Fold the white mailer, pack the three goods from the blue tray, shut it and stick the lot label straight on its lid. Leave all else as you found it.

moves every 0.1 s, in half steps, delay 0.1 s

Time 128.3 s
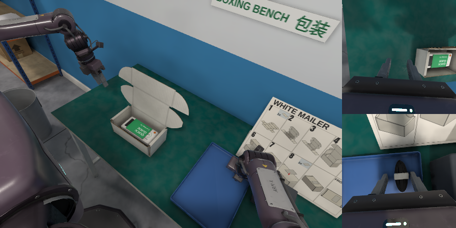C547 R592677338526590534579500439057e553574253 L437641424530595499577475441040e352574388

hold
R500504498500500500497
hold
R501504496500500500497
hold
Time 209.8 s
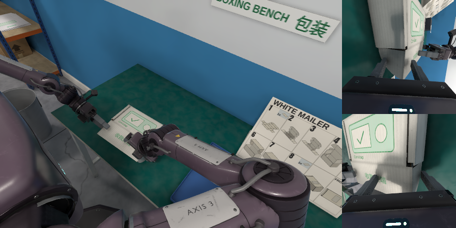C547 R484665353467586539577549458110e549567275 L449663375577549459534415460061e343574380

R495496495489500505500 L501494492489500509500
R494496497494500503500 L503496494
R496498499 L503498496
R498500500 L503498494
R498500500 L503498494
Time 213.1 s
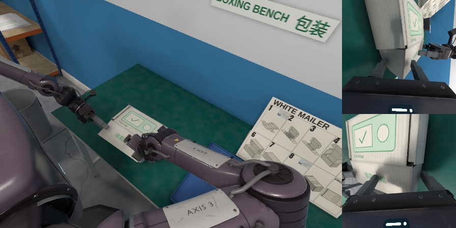C547 R484665353471584546579548463110e550568275 L449664376579548463529417453061e343574380

R506506497503500494500 L500500500504500499500
hold
hold
hold
L486476514491494509500
L477454533477488521500
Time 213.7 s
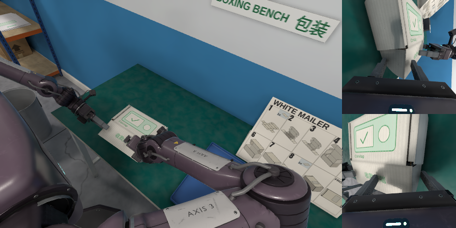C547 R484665353473583550580547464110e550568274 L449664376580548464527417451061e343574380

L501442536460478541500
L534438535446468557500
L550444535443462567500
L554452534444458569500
L559464528450454568500
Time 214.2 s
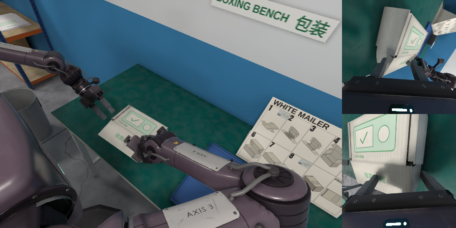C547 R484665353473583550580547464110e550568274 L452650386566563460567426495061e344572382

L561476524454450569500
R505504495 L566490521460448571500
L572500518466446572500
L577514514470442571500
L577522510477442567500
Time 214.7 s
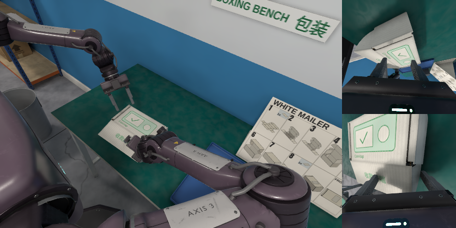C547 R484665353473583550580547464110e550568274 L470645394538580454584491554061e374569398

L569526495485454554500
L559524482491468537500
L544526470497482520500
L534524460
L519522464
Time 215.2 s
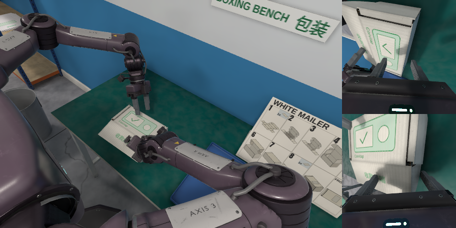C547 R484665353473583550580548464110e550568274 L487652392519586453553532579061e405571400

L507518475
L498516482
R503506496497502494500 L494514485
R497514494495506479500 L493510489
R493522491491512462500 L493508489
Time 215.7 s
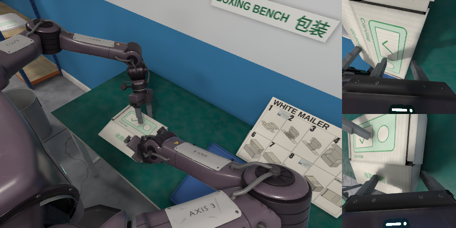C547 R484666353475583549581546463110e550568275 L490657386520586454553531579061e406575400

R494528499493516451500 L493508491
R500530512497516447500e424510629
R506524519501512460500
R509516519505508475500
R508512513504506486500
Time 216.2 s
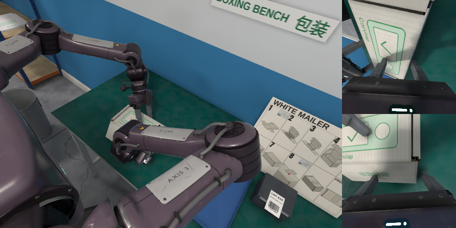C547 R484669354511586550587516453110e538568297 L490658385520586453553531579061e406575400

hold
hold
R507512509503502492500
R508516513508502489500
hold
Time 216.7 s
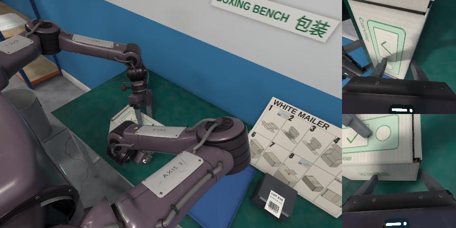C547 R485671355516582554587514453110e535570300 L490658385520586453553531579061e406575400

hold
hold
R511506512499504496500
R513506520501504496500
R515506520
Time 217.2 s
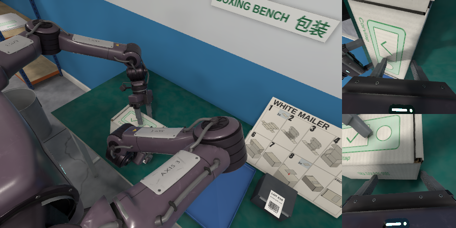C547 R485672356518581556587513453110e534571301 L490658385520586453553531579061e406575400

R514504518501504496500
R512500514
hold
hold
hold
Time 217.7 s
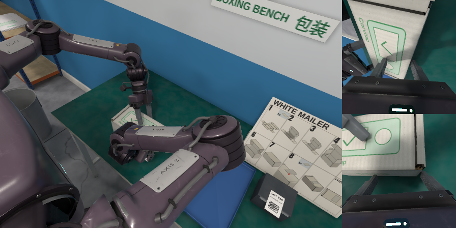C547 R487673359520581556588511453110e534571302 L490658385520586453553531579061e406575400

R504484486502504500460 L497484496e508486501
R503470464502504500460 L498464500
R507464448504506501460 L502452502
R518466444508506503500 L500456502502504498500
R538468445515510508460e543462435 L497466504513526492500
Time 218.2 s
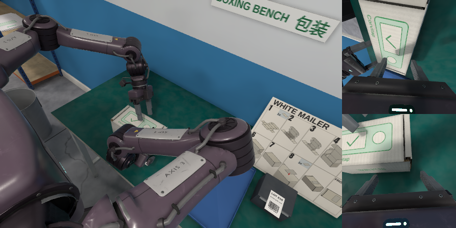C547 R489667351521579557586513451100e536569298 L490651386519586453553531579061e405572400

R554470447520514513460e549446410 L495474507526548483500
R553474455518512513460e540446415 L493484505526550483500
R539480467513508508460e523458436 L494490501520542489500
R527484477511506508500e526492427 L492494503517536492500
R527486479511506508500e541540378 L492494503515532492500
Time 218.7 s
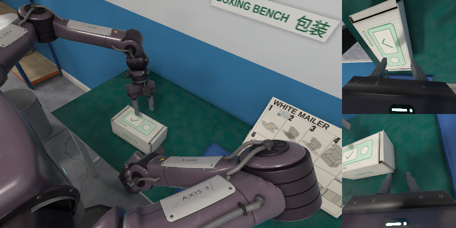C547 R501660340520572566580528446028e547557279 L488645388514592464582509556061e406564400

R531486476511506508500e532570351 L494494501515534492500
R545484468515508508500e514570334 L494492501519544493500
R553480463519508511500e493552331 L494490503523554493500
R560480458520510513500e470534334 L491490505525560493500
R567480455524510515500e446522335 L489490507527570494500
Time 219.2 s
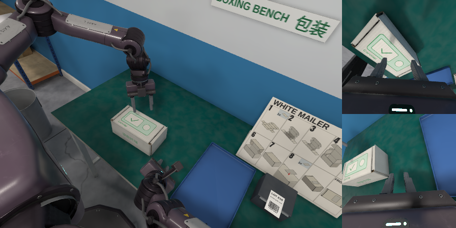C547 R513656332519565574572542445024e553571239 L487644389508597477598496517061e408558399

R571480449526512518500e423514340 L487488510529578496500
R578478446526512520500e412502361 L487486510530584500500
R582478445525512522500e417490394 L487486508528582504500
R584482445525510522500e438480433 L491492507516550504500e518478488
R584488447525508522500e462476465 L496498503e509490493
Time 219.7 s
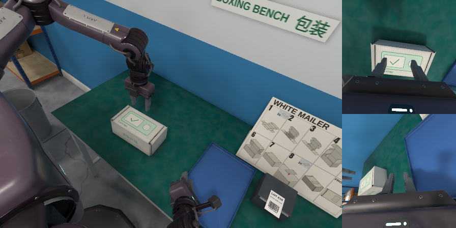C547 R534650317517549585555567450024e532573198 L484640391500600499584499446061e413548395

R584494449525508524500 L497500504500502500500e506498497
R584492449525508524500
R582496446525506524500e503496504 L496500497
R582498446525504524500e518502515
R584500449525504526500e529510526
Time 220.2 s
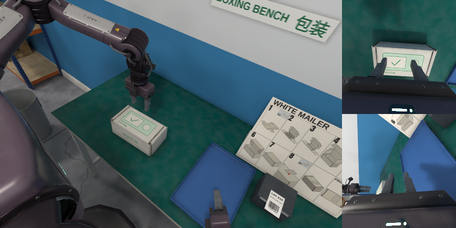C547 R558649303514531594535587466024e526569192 L484640392500600500583500444061e414546394

R586502449525504526500e541518538
R586506447525504526500
R584508447523502525500
R572508457521500521500e547562569
R563510470520500519500e534582565
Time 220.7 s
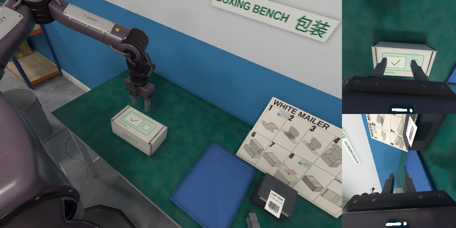C547 R583651288510513599512598485024e537575203 L484641391500600500583500444061e413546394

R555520479518500519500e518602563
R547530498513500512500e500610559
R543538514507502505500e484616558
R529530510504504503500e480588544
R512512502
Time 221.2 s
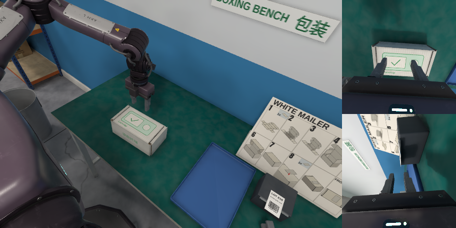C547 R596659287508504600500600496024e539601219 L484640392500600500583500444061e413546394

R502498498
hold
hold
R498498502
hold
R495496505500500500500 L496500501
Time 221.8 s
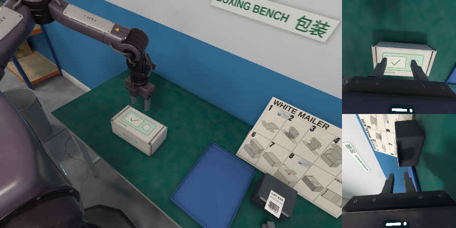C547 R598660286509503600500600497024e538605221 L484640391500600500583500444061e413546394

hold
hold
R496496501
hold
R498496502
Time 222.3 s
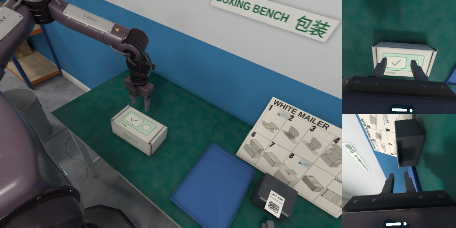C547 R597660287509503600500600497024e538604221 L484641392500600500583500444061e413546394

R508498513
R523498527e495522524
R524498531e495520520
R518498529e498516518
R517498526e500512518
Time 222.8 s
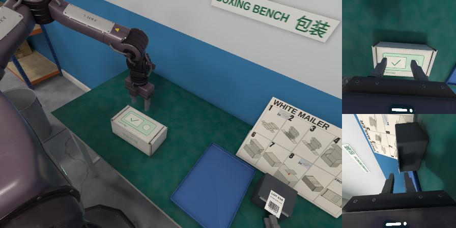C547 R602660292509503600500600497024e538608224 L484641392500600500583500444061e413546394

R517496524 L496498499
R508498515
R499498506
R498496500500502500500
hold
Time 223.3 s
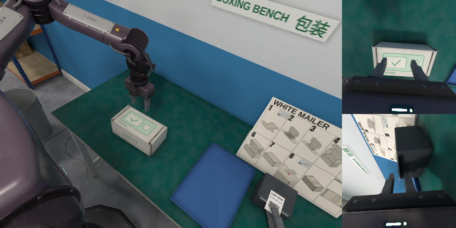C547 R605660297509503600500600497024e538610228 L484641392500600500583500444061e413546394

hold
hold
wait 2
R496494499
hold
hold
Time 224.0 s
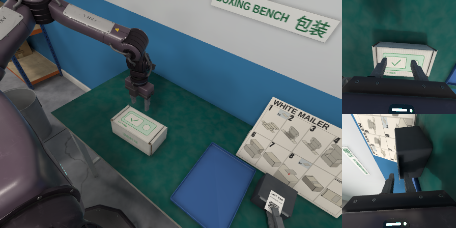C547 R605660297510503599499600497024e538609227 L484641392500600500583500444061e413546394

hold
R496496499500500500497
hold
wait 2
R496498501500500500497
hold
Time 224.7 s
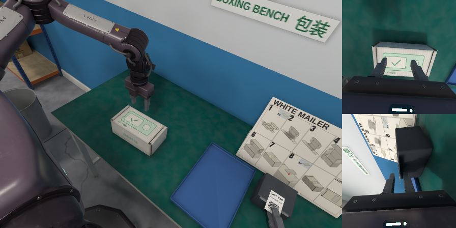C547 R605660297510503599499600497018e538609227 L484641392500600500583500444061e413546394

R496496501500500500497
hold
R496496499500500498497
hold
R496496499500500500497
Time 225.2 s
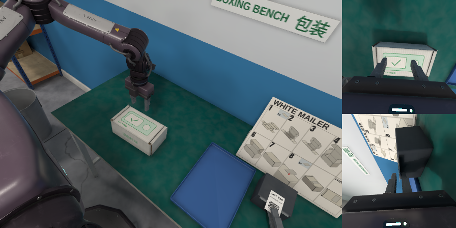C547 R605660297510503599500600497012e538609227 L484641392500600500583500444061e413546394

hold
R496496501500500500497
hold
hold
hold
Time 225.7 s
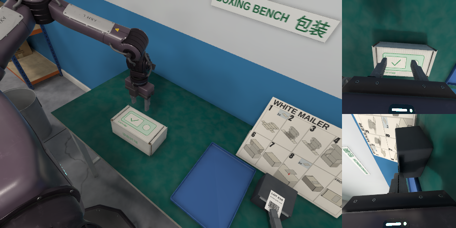C547 R605660297510503599499600497001e538609227 L484641392500600500583500444061e413546394

hold
hold
hold
hold
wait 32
R487492488e501486480 L506504489500498500460
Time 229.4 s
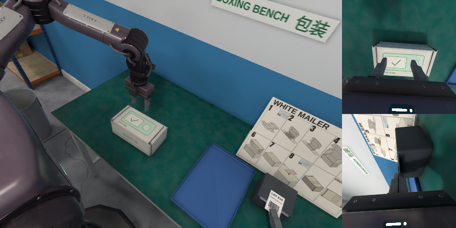C547 R605660297510503599499600497001e538609227 L484641392500600500583500444061e413546394

R475488474e501468460 L513508478500498500460
R467482461e500458454 L509504481500498500460
R465472461
R458460464
R449454471 L496500503500500498475
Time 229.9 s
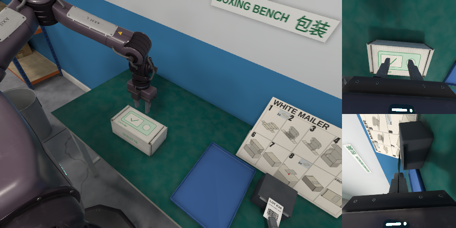C547 R599655289510503599499600497001e538600216 L486642388499600500584500445038e416547394

R438462498
R426480528498498500500
R419490550498496502500
R417492561
R416492565
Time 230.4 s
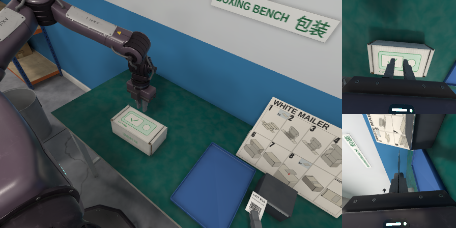C547 R580649294509505600499600496001e538581206 L486642389500600500584500446020e415547394

R417494563498498502500
R417494561
R417496561498496500500
R417498563
R418496566498498502500
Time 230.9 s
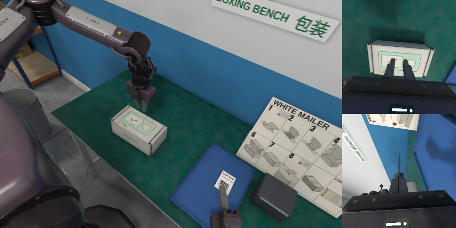C547 R558648311507506600498600494001e537578204 L486642389500600500584500445020e416547394

R419496564
R417496563498498502500
R417496563
R416496565498498502500e512540532
R418496566
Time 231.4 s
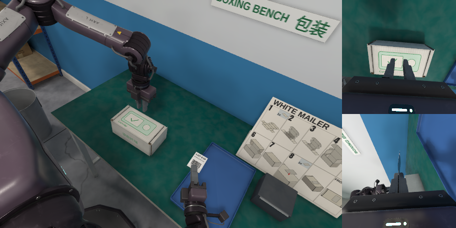C547 R535647329506508600497600492001e538585208 L486642389500600500584500445020e416547394

R420496566498498500500
R419496564498498502500
R419496564498498502500
R417496563
R419498562498498502500
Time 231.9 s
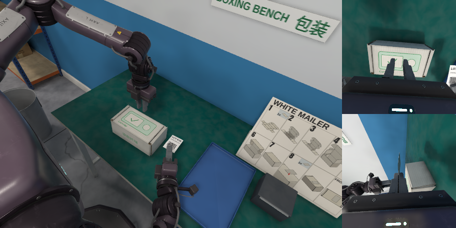C547 R513646347504510599496599491001e540600219 L486642389500600500584500445020e416547394

R419496562e491558565
R419494562498498500500e486558573
R417494561498498500500e478558572
R417496561498498502500e470556573
R419498562e464552574
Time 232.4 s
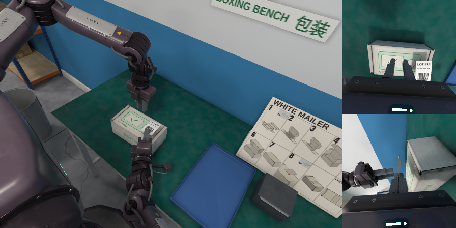C547 R491646365502511599495599489001e536617237 L486642389500600500584500445020e416547394

R426500557498498502500e462546570 L498500498
R453498534e476526543
R485498508500500500500
hold
hold
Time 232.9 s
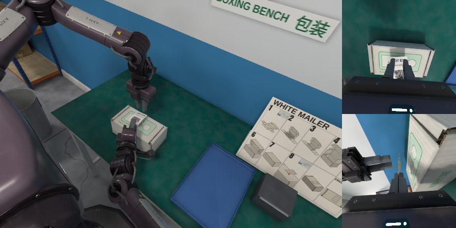C547 R478646375502512599494599488001e528626251 L486642389500600500584500445020e416547394

hold
hold
R498500498
R501502496
hold
